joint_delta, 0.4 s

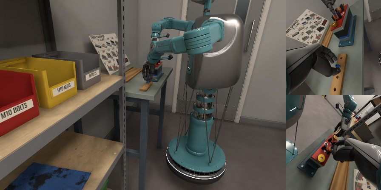R joints 109 46 -102 126 95 -48 -3, 381 -78 980, 0 -4 -100, 16 99 -4, 0, tips 32 78 95, 29 109 121, 6 40 64. L joints 87 73 -97 132 69 -42 9, 394 201 899, 1 0 -100, -58 82 -1, 26, tips 15 -26 124, 24 -68 125, 6 -68 125. Torso joints 282. Base. Camera 297 1230 1210, 11 -92 -37, -99 -13 3

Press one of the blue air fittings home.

R520477501496506459523500t500500500i499502500m500499501 L488497496495485510503499t500500500i500501500m500501500 B500500500
